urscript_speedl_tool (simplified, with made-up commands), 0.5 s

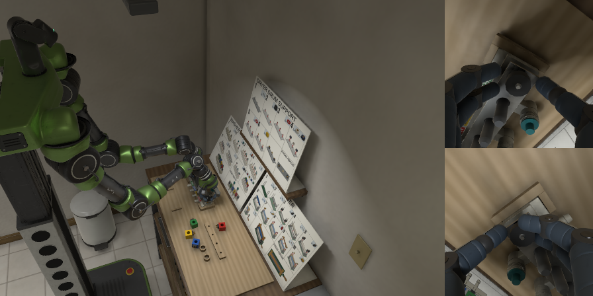R -25 1283 1134, -1 100 -1, -99 -1 17, 19, tips 0 -21 145, 12 8 142, -12 23 146. L -99 1283 1316, 0 100 0, 68 1 74, 36, tips 0 26 146, 12 -26 147, -12 -27 147. Base. Camera 1353, 2 65 76, 100 -4 0

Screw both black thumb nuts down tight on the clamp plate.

right: speedl(in_tool([-0.003, 0.002, -0.001, 0.02, 0.00, -1.28]), a=5)
right: rq_move(213)
right: set_thumb([0.000, 0.014, 0.000])
right: set_index([0.000, -0.017, -0.001])
right: set_middle([0.000, -0.017, 0.000])
left: speedl(in_tool([0.002, 0.001, 0.001, 0.00, -0.01, -0.07]), a=5)
left: rq_move(255)
left: set_thumb([0.000, -0.045, -0.015])
left: set_index([0.000, 0.038, -0.009])
left: set_middle([0.000, 0.039, -0.011])
set_base([0.000, 0.001, 0.004])
